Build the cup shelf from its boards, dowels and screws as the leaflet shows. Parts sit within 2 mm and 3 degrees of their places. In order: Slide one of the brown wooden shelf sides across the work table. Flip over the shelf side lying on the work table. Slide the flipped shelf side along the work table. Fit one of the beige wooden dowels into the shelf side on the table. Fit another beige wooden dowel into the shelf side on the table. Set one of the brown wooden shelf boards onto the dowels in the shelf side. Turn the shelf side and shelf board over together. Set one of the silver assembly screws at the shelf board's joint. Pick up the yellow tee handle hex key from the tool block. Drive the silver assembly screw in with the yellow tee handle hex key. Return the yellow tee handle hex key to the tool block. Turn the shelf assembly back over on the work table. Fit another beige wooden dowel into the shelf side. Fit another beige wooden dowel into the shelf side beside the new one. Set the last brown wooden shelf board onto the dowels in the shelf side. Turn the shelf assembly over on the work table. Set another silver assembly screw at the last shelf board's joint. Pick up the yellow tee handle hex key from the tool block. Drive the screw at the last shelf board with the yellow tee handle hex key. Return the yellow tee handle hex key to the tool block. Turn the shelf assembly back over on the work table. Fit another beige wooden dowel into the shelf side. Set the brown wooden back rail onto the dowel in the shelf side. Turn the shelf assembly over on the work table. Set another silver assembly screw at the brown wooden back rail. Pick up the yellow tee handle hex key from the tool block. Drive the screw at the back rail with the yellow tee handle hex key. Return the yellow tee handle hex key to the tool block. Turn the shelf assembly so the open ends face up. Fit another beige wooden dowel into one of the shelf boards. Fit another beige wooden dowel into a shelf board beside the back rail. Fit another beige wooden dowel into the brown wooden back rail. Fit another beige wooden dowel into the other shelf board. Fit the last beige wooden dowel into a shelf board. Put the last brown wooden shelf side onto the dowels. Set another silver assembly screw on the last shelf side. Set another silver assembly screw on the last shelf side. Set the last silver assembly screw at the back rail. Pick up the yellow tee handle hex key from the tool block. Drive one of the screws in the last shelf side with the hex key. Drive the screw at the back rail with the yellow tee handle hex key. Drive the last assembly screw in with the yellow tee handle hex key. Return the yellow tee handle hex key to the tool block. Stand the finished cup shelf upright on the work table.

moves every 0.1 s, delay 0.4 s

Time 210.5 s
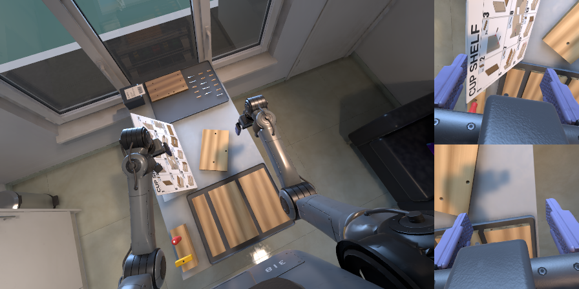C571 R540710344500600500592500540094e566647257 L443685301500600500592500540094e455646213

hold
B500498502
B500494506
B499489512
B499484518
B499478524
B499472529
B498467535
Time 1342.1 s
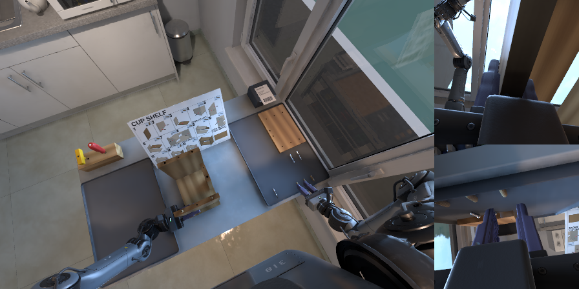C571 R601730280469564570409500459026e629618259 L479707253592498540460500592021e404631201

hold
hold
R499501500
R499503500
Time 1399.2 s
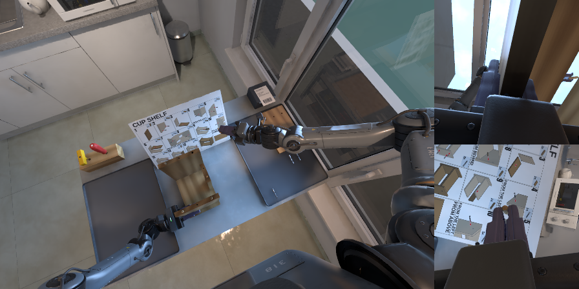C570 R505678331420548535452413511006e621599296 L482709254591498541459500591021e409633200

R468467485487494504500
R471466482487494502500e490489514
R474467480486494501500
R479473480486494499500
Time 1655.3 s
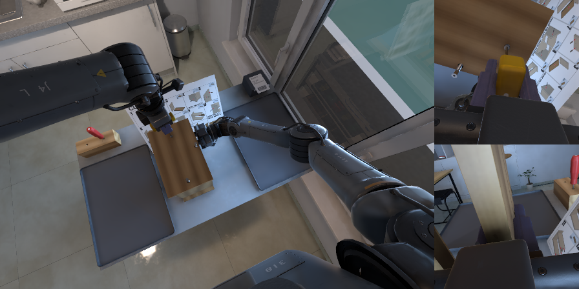C571 R462688318408500461461500592020e566628300 L460641318500600500448500586026e426534261

L501506499501547500500e497505501
L501506499500552499500e500502500
L501506499500551500500
L501506499500533500500
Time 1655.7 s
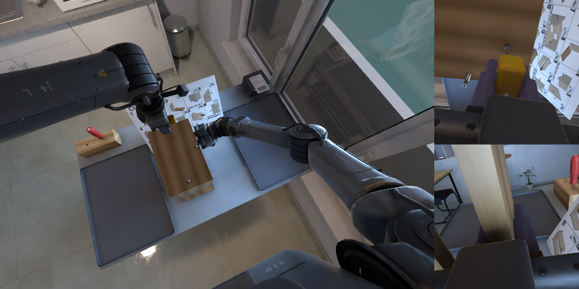C571 R462688318408500461461500592020e566628299 L460641318500600500473500596026e427534261

L501506499500514500500
hold
hold
L501503499500501500500
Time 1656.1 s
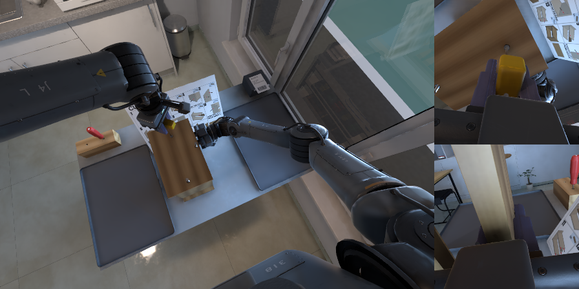C571 R462688318408500461461500592020e566628300 L460641318500600500540500592026e427533261

L501501499500499500500
L501497499
L500493500500496499500
L501494500500477499500
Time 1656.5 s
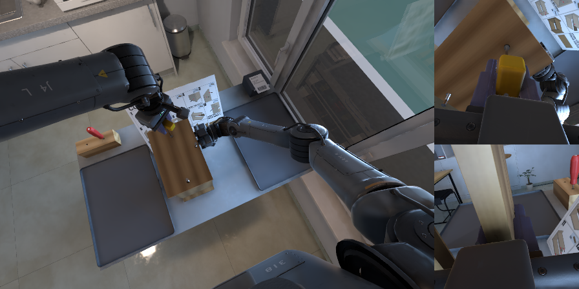C571 R461688318408500461461500592020e566628300 L460641318500600500548500588026e428532261

L501498500500458500500
L500500500500449500500
L500500500500447500500
L501500500500448500500
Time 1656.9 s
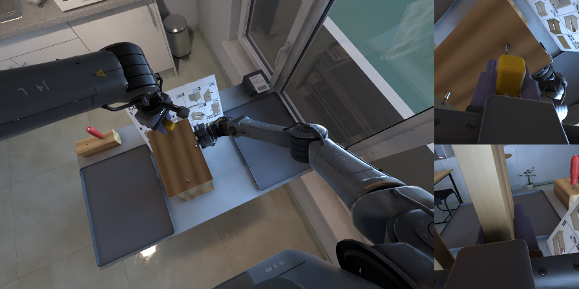C571 R461688318408500461461500592020e566628300 L460639318500600501545500589026e427531260

L501500500500448500500
L500500500500448500500
L500500501500447500500
L501500501500447500500e496511502
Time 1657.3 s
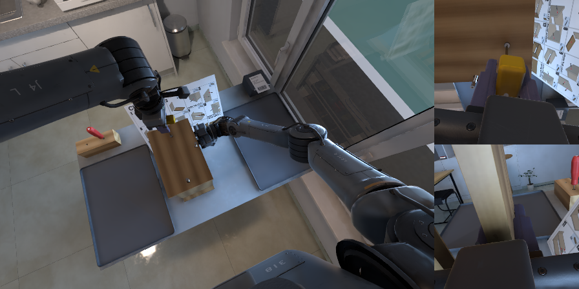C571 R461688318408500460460500592020e566628300 L460639318500600500474500597026e422537261

L501501500500448500500
L500500500500448500500e500502501
L500500500500447500500e501499500
L500499501500447500500e501499500
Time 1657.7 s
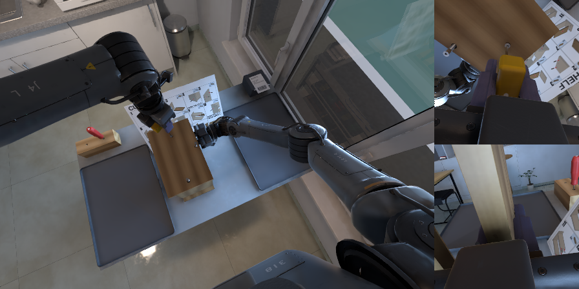C571 R461688318408500460460500592020e566628300 L460639318500600500412500548026e419543262

L500500500500448500500e500501501
L500499501500448500500e501499500
L501501500500447500500e500501500
L501500500500447500500e500500500
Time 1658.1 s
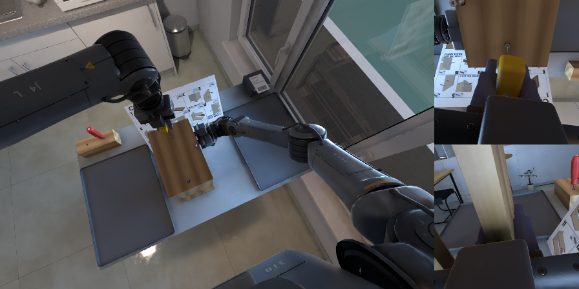C571 R461688318408500460460500592020e565628300 L460639318500600500405500469026e418545262

L499500500500447500500e500500500
L499500500500447500500e500500500
L500500500500448500500e500498500
L500500500500448500500e500499500
